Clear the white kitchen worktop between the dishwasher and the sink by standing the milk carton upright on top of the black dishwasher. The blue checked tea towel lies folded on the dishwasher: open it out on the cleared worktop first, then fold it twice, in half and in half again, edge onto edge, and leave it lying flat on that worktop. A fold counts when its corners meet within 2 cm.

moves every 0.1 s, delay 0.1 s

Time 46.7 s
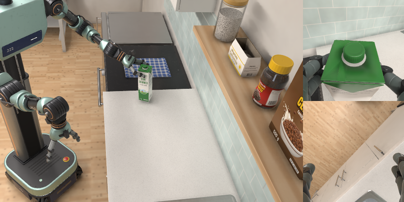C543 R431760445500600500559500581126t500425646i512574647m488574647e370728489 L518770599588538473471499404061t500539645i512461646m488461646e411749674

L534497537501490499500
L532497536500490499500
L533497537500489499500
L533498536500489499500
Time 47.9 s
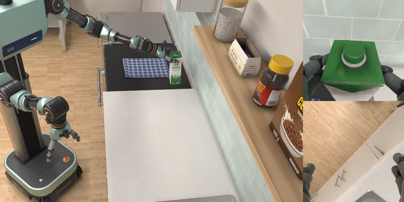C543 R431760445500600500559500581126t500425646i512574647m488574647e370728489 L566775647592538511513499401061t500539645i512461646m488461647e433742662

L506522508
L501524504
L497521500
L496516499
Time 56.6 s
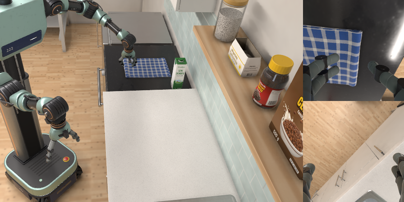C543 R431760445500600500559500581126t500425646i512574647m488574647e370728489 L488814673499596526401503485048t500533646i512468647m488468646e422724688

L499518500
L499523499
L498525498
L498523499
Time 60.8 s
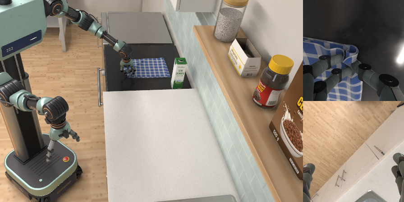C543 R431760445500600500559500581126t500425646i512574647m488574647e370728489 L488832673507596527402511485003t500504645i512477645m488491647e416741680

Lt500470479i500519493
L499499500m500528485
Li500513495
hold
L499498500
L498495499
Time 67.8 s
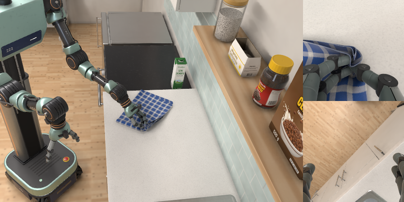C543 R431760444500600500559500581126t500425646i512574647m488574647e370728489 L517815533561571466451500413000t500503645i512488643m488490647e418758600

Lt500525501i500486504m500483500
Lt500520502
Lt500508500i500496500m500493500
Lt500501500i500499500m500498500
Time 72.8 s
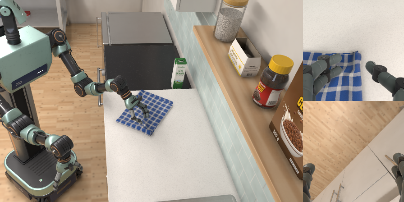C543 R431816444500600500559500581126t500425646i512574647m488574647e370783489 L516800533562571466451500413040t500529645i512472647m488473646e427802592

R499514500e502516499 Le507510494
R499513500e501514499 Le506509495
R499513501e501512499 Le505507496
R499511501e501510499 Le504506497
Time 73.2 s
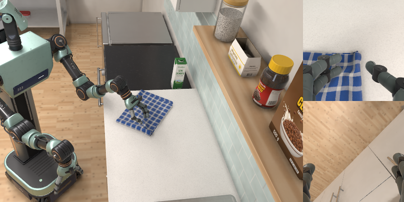C543 R431823444500600500559500581126t500425646i512574647m488574647e370791489 L516800533562571466451500413040t500529645i512472647m488473646e430807590

R499510501e501508499 Le504505498
R499508501e501507499 L499500501e503504497
R499507501e501506499 Le502503498
R499505501e501504499
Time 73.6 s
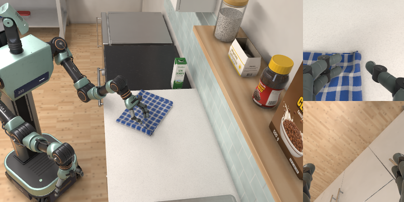C543 R431828444500600500559500581126t500425646i512574647m488574647e370795489 L516800533561571466451500413040t500529645i512472647m488473646e431810589

R499503501
R499502501 L499500501
hold
hold
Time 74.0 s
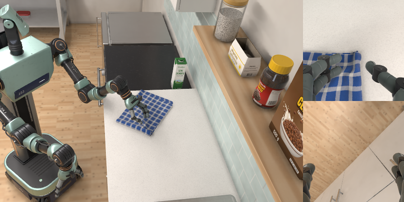C543 R431830444500600500559500581126t500425646i512574647m488574647e370797489 L516800533561571466451500413040t500529645i512472647m488473646e432811588

hold
L506497502501497500500t500498500i500502500m500501500
L515493504502495502500t500495499i500505499m500504499
L526488509502492504500t500498500i500502500m500501500
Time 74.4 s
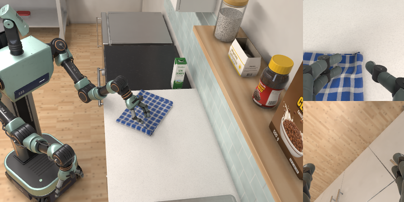C543 R431830445500600500559500581126t500425646i512574647m488574647e370797489 L519800533562572468454501411038t500528645i512473647m488473646e432810588

L535485516503488504500t500501500i500499500
L541484525504483505500m500498501
L542485533505480506500
L539490543504478505500
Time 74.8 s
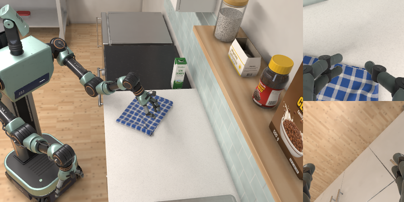C543 R431830445500600500559500581126t500425646i512574647m488574647e370797489 L535794542561578486474503404037t500528645i512474646m488473646e443796588

L531499549503478504500
L524508555504477502500
L518514555504479500500
L512518549503482499500
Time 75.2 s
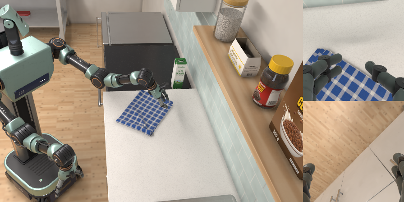C543 R431830445500600500559500581126t500425646i512574647m488574647e370797489 L549795564557581511507508401038t500528645i512473646m488473647e452782592

L507518541503485498500
L503515531503489498500
L501509518502494498500
L499504509501497499500
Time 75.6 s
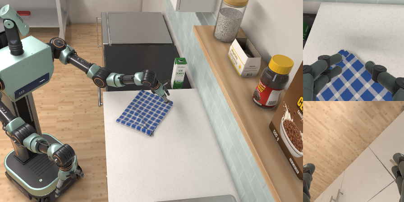C543 R431830445500600500559500581126t500425646i512574647m488574647e370797489 L552803581555579525527511404038t500528645i512473646m488473647e453786598

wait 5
L498499500
hold
L498499500
hold
hold
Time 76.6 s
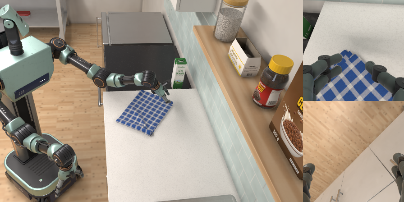C543 R431830445500600500559500581126t500425646i512574647m488574647e370797489 L552803582555579526528512405038t500528645i512473646m488473647e453787599

L498503501
L498507501
L498513502
L497518502499500500500
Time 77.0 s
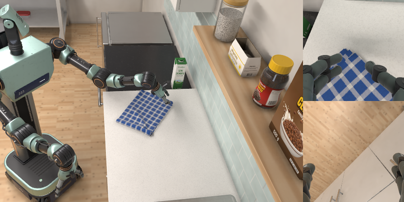C543 R431830445500600500559500581126t500425646i512574647m488574647e370797489 L552806582555579526528512405038t500528645i512473646m488473647e453788600

L497520502
L498519502
L498516501
L498512501
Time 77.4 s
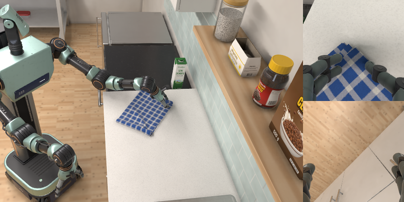C543 R431830445500600500559500581126t500425646i512574647m488574647e370797489 L552815583555579525528511405038t500528645i512473646m488473647e451793601

L498506500
L498503500t500497500i500504500m500505500
Lt500496500i500505500
L499502500501500501500
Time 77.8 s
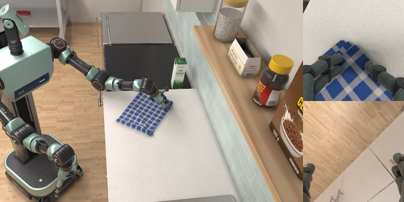C543 R431830445500600500559500581126t500425646i512574647m488574647e370797489 L551817583556579525528511405036t500527645i512475646m488474647e451795602

L499502499502500501500t500496500i500505500m500506499
L499502499502501501500t500496500i500505500
L499502500502500501500t500496500i500505500
L499501500503500501500t500496500i500505500m500505500
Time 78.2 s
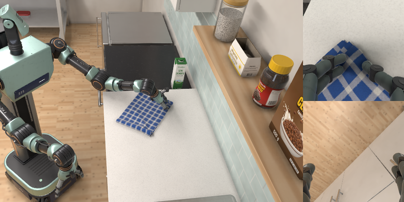C543 R431830445500600500559500581126t500425646i512574647m488574647e370797489 L551818582555579528528514405027t500522645i512481646m488476647e451794601

L499501500503500501500t500496500i500505500
L499501500504500501500t500496500i500505500m500505500
L498501500504500501500t500496501i500505500m500506500
L498502500504500502500t500496501i500505500m500506500
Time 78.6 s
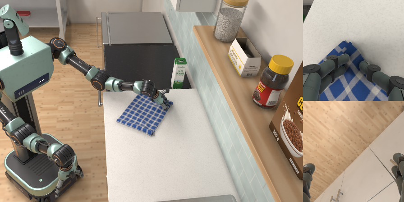C543 R431830445500600500559500581126t500425646i512574647m488574647e370797489 L552818582554578532528520406018t500518645i512486647m488480647e451792599

Lt500496501i500505500m500506500
L499502501502500501500t500495500i500505500m500506499
Lt500495500i500505500m500507499
Lt500495500i500505500
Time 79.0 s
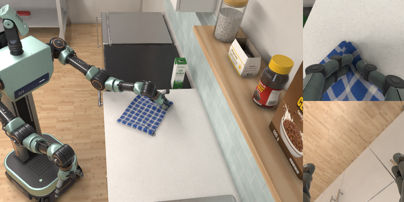C543 R431830445500600500559500581126t500425646i512574647m488574647e370797489 L552818582553577535527523407007t500512645i512492647m488484647e451790597

L498500502t500495500i500505500m500506500
L498499501t500495500i500506500m500506500
R499499500 L499498501t500494500i500505500m500507500
L499498501t500494500m500508499
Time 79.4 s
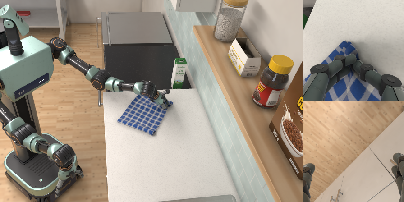C543 R431830445500600500559500581126t500425646i512574647m488574647e370797489 L551817582553578535527523407000t500507646i512497647m488487648e451790597

Lt500494499m500509498
Lm500509498
Lm500506499
Lt500486493i500512494m500512494
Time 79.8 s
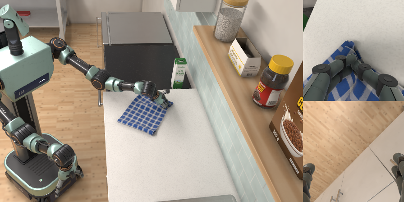C543 R431830445500600500559500581126t500425646i512574647m488574647e370797489 L551817582553578535527524407000t500505647i512497648m488491648e451790597

Lt500475485i500521489m500521489
L499498500t500467476i500527483m500528483
L498493499t500468477
L497487498m500528484
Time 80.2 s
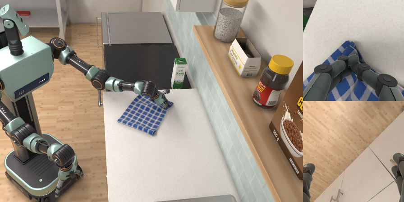C543 R431830444500600500559500581126t500425646i512574647m488574647e370797489 L551817582552578535527524407000t500503646i512501646m488492648e451790597

L496478496
L496475495i500522486
L496478495
L497486497
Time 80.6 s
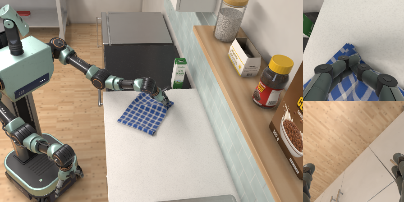C543 R431830444500600500559500581126t500425646i512574647m488574647e370797489 L551808580553578535527523407000t500503645i512502646m488492648e452787596

L498494499
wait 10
Lt500470479
hold
hold
hold
hold
hold
hold
hold
hold
hold
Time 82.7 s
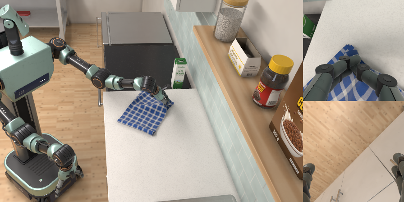C543 R431830444500600500559500581126t500425646i512574647m488574647e370797489 L550806579553578535527524407000t500502645i512504645m488491648e452785595

hold
hold
hold
hold
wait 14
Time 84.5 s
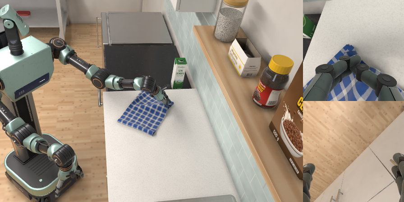C543 R431830444500600500559500581126t500425646i512574647m488574647e370797489 L550806579553578535527524407000t500500644i512504645m488491648e452785595

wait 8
L496494497499502500500
L493489492497505500500
L489484484494509499500
L486478478492513499500
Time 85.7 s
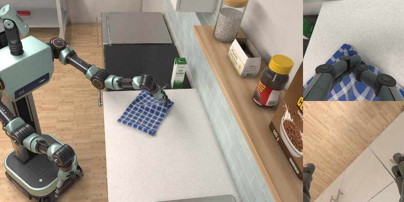C543 R431830444500600500559500581126t500425646i512574647m488574647e370797489 L549803576554579529522520405000t500500644i512505644m488491648e452786595

L484472473491516499500
L482469469490518498500t500480485i500516490m500518490
L480467467490518497500t500483487i500514491m500514492
L480466466492517497500t500483487
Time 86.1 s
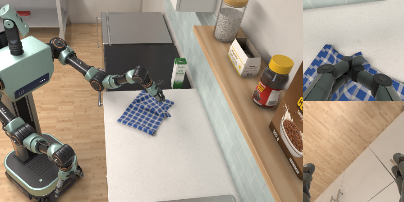C543 R431830444500600500559500581126t500425646i512574647m488574647e370797489 L542791563561579504498506400000t500490639i512508642m488503643e450790595

L481466466495516496500t500515507i500488505m500492504
L482467467497514495500t500515507
L481466466497513495500i500489504m500493503
L481468466498513495500m500495502
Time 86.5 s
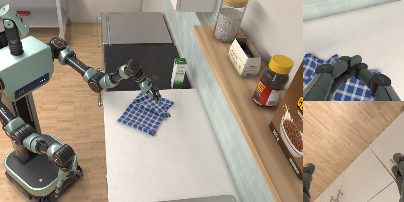C543 R431830444500600500559500581126t500425646i512574647m488574647e370797489 L534777548564575484475500403000t500493640i512505644m488501645e448788590

L480469464499514496500t500513505i500490503m500494502
L479473463499514497500
L479476461499515498500t500513505
L479481461499515500500t500513505m500493503
